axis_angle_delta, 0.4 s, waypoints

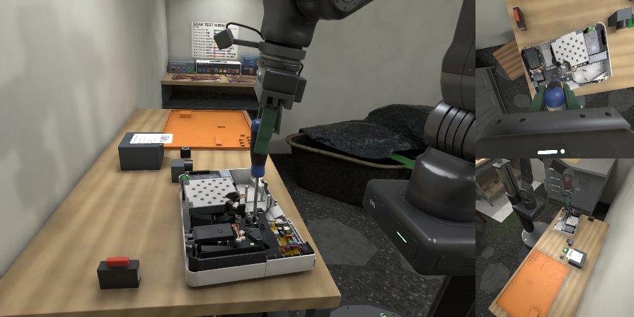R 495 79 211, 14 -1 -99, -4 -100 0, 33. Camera 566 523 379, -7 -91 -41, -100 6 5

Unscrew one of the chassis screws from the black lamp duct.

position: -0.2 0.0 -0.2; rotation: 0.01 1.00 -0.01 5.8; gripper: 3.1
